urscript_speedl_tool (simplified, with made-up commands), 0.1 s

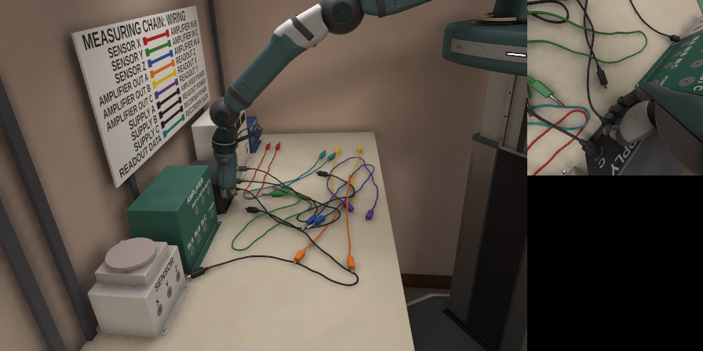R -136 519 995, -3 79 61, -19 60 -78, 8, tips 16 34 123, 24 56 126, 3 57 125. Base. Camera 567, -4 44 90, 100 9 0

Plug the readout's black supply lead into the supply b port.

speedl(in_tool([0.000, 0.000, 0.000, 0.00, -0.06, 0.01]), a=5)
rq_move(251)
set_thumb([-0.020, -0.140, 0.040])
set_index([0.037, 0.082, 0.020])
set_middle([-0.017, 0.080, 0.030])
set_base([0.000, 0.000, 0.00])
